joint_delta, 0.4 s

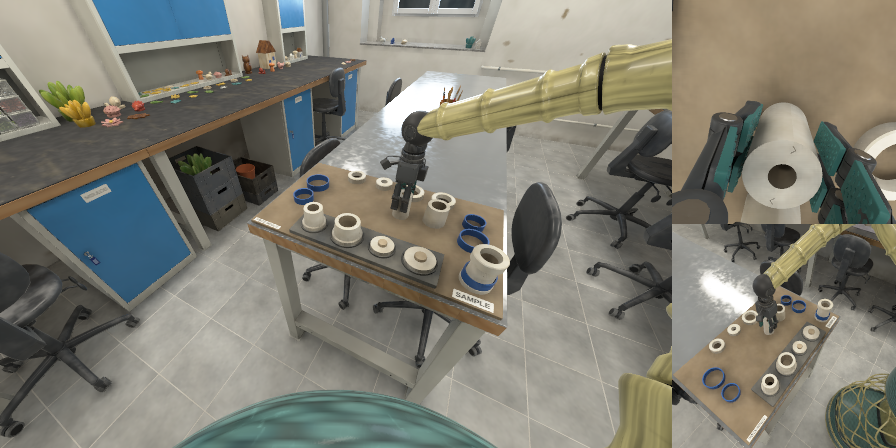R joints 131 32 39 100 -57 -63 -20, 768 -202 933, 0 0 -100, 89 -45 0, 50. Torso joints 546. Base. Camera 134 1 1401, 74 1 -67, 2 -100 0

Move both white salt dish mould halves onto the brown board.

R503500501499502497498513 B500500500
